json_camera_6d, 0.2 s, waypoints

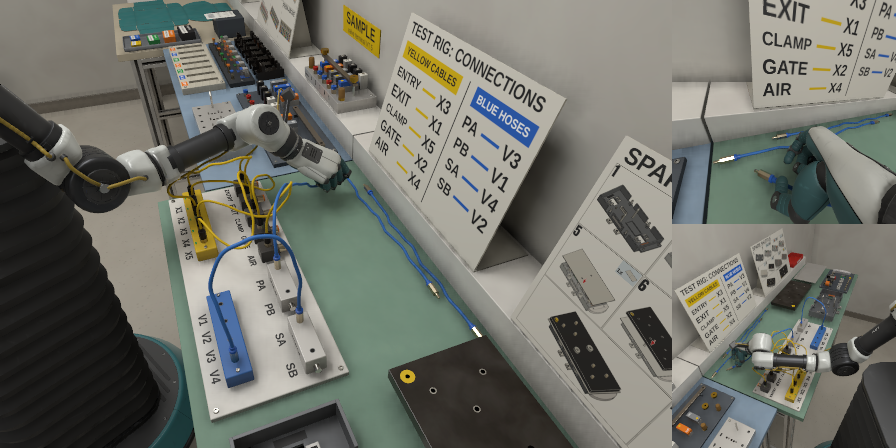R -17 -101 1055, 13 43 89, 96 19 -23, 9, tips 17 30 106, 18 64 108, 7 44 74, -10 40 66, -22 39 59. Base. Camera 1480, 0 -77 -64
{"arm": {"position": [-0.017, -0.101, 1.055], "rotation": [0.265, -0.882, 0.389, 0.955, 0.185, -0.230], "gripper": 0.009, "thumb": [0.017, 0.030, 0.106], "index": [0.018, 0.064, 0.108], "middle": [0.007, 0.044, 0.074], "ring": [-0.010, 0.040, 0.066], "little": [-0.022, 0.039, 0.059]}, "base": [0.000, 0.000, 0.000]}

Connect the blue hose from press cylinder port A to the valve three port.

{"arm": {"position": [-0.017, -0.101, 1.057], "rotation": [0.275, -0.846, 0.456, 0.955, 0.187, -0.228], "gripper": 0.009, "thumb": [0.017, 0.030, 0.106], "index": [0.018, 0.065, 0.108], "middle": [0.007, 0.044, 0.074], "ring": [-0.010, 0.040, 0.066], "little": [-0.021, 0.039, 0.059]}, "base": [0.000, 0.000, 0.000]}
